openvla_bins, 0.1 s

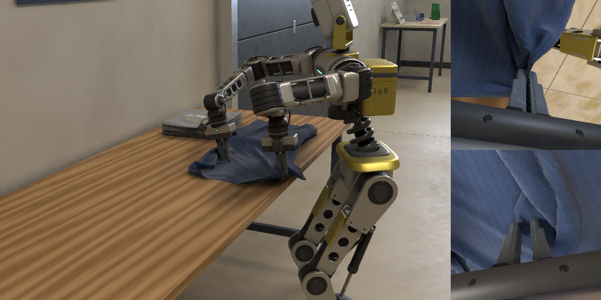R 3 26 2128, 22 96 15, -83 10 54, 14. L 192 70 1907, 14 96 23, 94 -5 -34, 3. Base. Camera 1457, -1 -96 -29

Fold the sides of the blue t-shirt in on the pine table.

127 128 128 128 128 128 34 128 128 128 128 128 128 12 128 128 128
